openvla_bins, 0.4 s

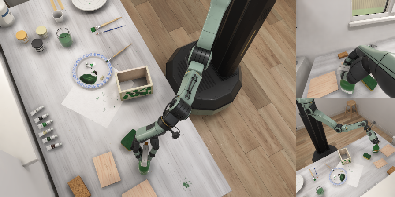R -14 243 1291, -6 88 47, -100 -9 3, 18, tips 19 37 148, 27 75 150, 6 75 150, -16 69 146. Camera 1510, 1 -38 -92

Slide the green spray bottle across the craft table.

150 117 130 129 150 182 8 128 128 128 128 128 128 128 128 128 128 128 128
